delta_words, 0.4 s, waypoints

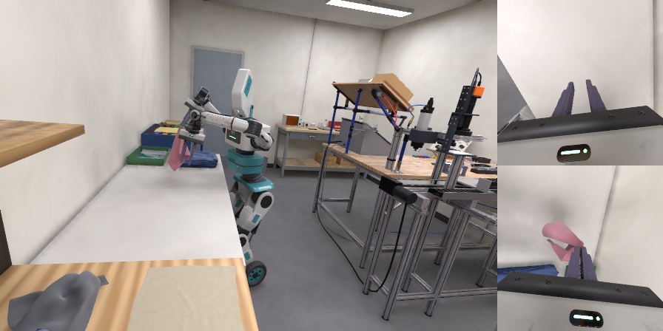R -420 262 1687, -48 85 -22, -83 -52 -19, 4. L -305 402 1306, -20 98 -4, -98 -20 -2, 30. Base. Camera 1455, 3 29 96, 100 -9 0

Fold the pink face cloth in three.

R right 0 tipaway 0 close 4
